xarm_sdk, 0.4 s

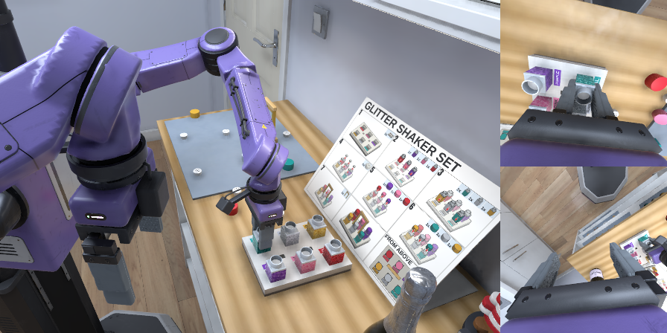R 335 -261 323, 0 0 -100, 0 100 0, 94. L 469 29 58, 0 0 -100, -42 91 0, 31. Base. Camera 490 -527 654, -7 81 -59, 100 9 1
right.set_servo_cartesian([334.6, -260.7, 322.9, 180.0, 0.0, -180.0])
right.set_gripper_position(850)
left.set_servo_cartesian([469.2, 28.9, 58.2, 179.9, -0.1, -155.5])
left.set_gripper_position(283)
base.move(0.0, 0.0, 0.0)

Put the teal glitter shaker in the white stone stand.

right.set_servo_cartesian([334.4, -260.5, 323.0, 180.0, 0.0, -180.0])
left.set_servo_cartesian([469.3, 28.8, 50.6, 180.0, -0.2, -155.4])
left.set_gripper_position(192)
